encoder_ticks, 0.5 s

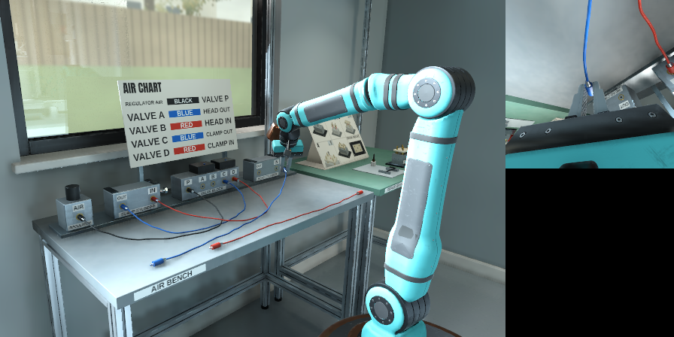R joints 13 -9 117 -15 52 35, 603 -171 105, 30 -27 -91, 66 75 -1, 13. Camera -278 1014 483, 64 -73 -25, -75 -66 1
2197,1943,3377,1883,2640,2451,13

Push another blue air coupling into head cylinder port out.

2247,2021,3315,2044,2580,2056,0
